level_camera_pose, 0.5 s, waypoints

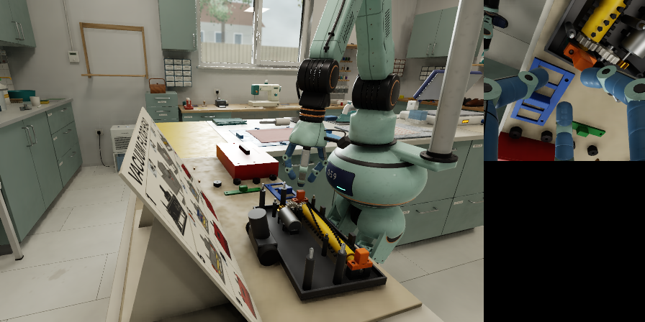R 161 255 610, -5 100 -2, -97 -5 -26, 36, tips 0 -26 146, 23 13 146, -23 13 147. Base. Camera 353, 1 33 94, 100 -2 0
R540564402495600498403495474036t500500500i500500500m500500500 B500500500

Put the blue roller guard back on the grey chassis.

R537573425500600500405500468036m499500500
